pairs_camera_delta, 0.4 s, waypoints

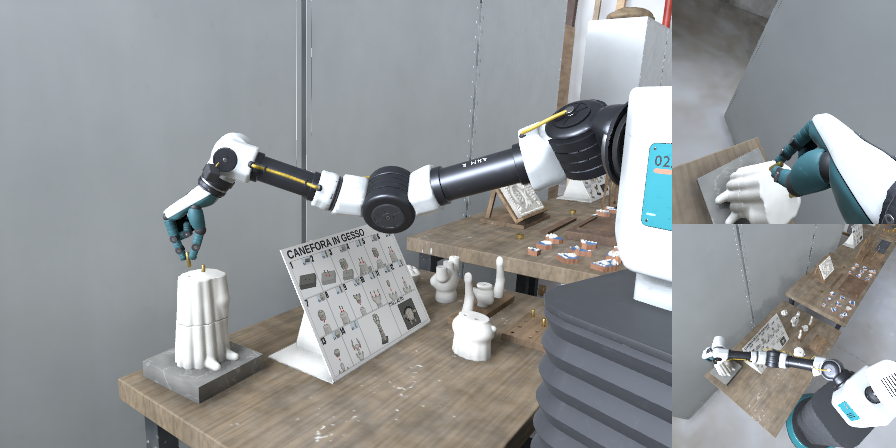R -296 58 1081, 2 98 21, -100 1 5, 0, tips 15 36 124, 16 54 126, 7 45 63, -10 43 56, -22 42 51. Base. Camera 585, 1 -97 -22

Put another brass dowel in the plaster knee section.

position x=-9 y=+9 z=+39 rotation rx=+0.8 ry=+1.0 rz=+2.2 grip=+1 thumb thumb_x=+2 thumb_y=+10 thumb_z=-3 index index_x=+2 index_y=-10 index_z=-3 middle middle_x=+0 middle_y=-1 middle_z=+1 ring ring_x=+0 ring_y=+0 ring_z=+0 little little_x=+1 little_y=-1 little_z=+1 | base forward=+0 left=+0 turn_left=+0.0
